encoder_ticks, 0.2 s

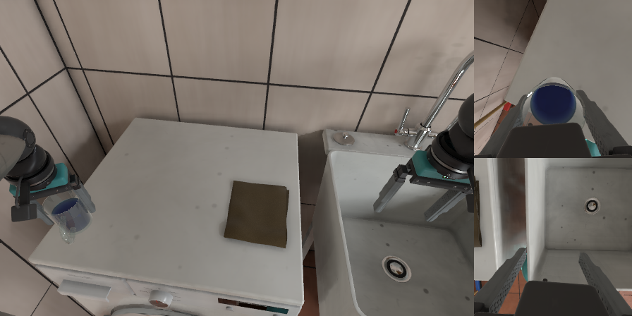R joints 83 34 -76 118 84 -101 86, 358 -62 153, 9 0 -100, -7 -100 0, 80. L joints 49 95 -62 75 94 -71 12, 296 608 84, 12 9 -99, 52 -85 -1, 70. Torso joints 258. Camera 30 215 553, 72 10 -69, 14 -99 1
2996,2436,1180,3385,3009,901,3024,80,2610,3124,1343,2897,3114,1242,2188,70,258

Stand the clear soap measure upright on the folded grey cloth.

2996,2436,1180,3385,3009,902,3023,80,2612,3134,1360,3003,3089,1229,2251,64,258
